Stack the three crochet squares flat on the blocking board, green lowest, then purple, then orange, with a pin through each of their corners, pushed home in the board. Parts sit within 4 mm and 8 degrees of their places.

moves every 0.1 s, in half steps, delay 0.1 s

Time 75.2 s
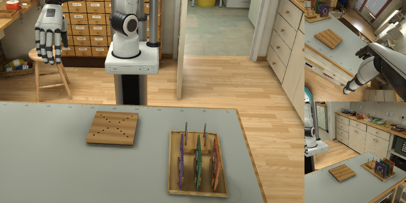C534 R401637547499600499499499400136t521485675i530648677m506649678r482650673l460647646e470550649

hold
Ri499500500m500498500
Ri497500500m500473498r500485502l500497502
Ri494500500m501437479r501441491l502469509
Ri493500499m502425446r502418458l509424494
Rm503449441r503434425l510416453
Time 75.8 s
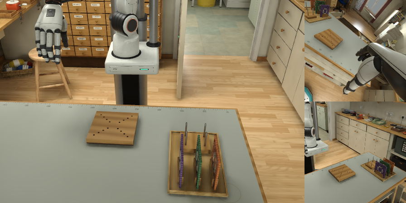C534 R401637547499600499499499400125t521485675i526649677m506613672r482622673l461636651e470550649

Rm502481460r502473443l505453435
R500500500m501496486r501495474l502490452
Rm500499492r501500496l500501485
Rm500500494r501500497l501500497
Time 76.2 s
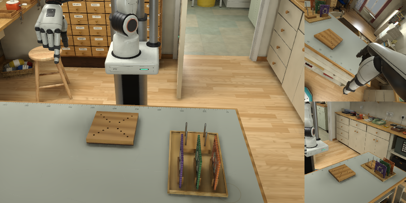C534 R401637547499600499499499400097t521484675i522643678m509562612r485557601l469555591e470550649

Rr500500497l500500497 B503502500
Rr500500497l501500497 B512508500
Rr500500497l500500498 B524516500
Rr500500497 B535524501
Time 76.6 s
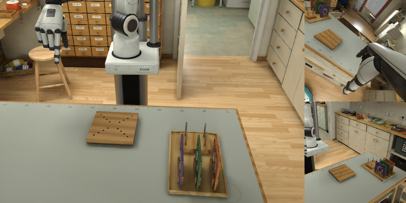C534 R402637546499600499499499400097t521484675i522643678m509562606r486556597l470555586e472550647

B543529501
Rr500501499 B548533501
B550534500
B549533500
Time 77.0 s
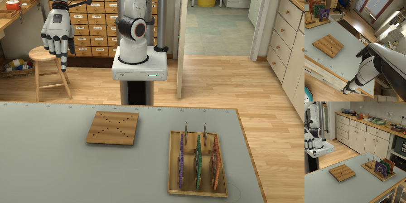C534 R414637527499600499499499400097t521484675i522643678m509562606r486557594l470555585e483550629

B544530501
B536525501
B527518500
B516510500
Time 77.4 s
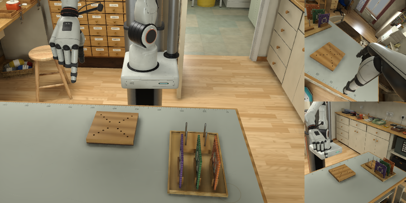C534 R427638507499600500499500400097t521484675i522643678m509562606r486557594l470555585e496550610

hold
hold
hold
hold
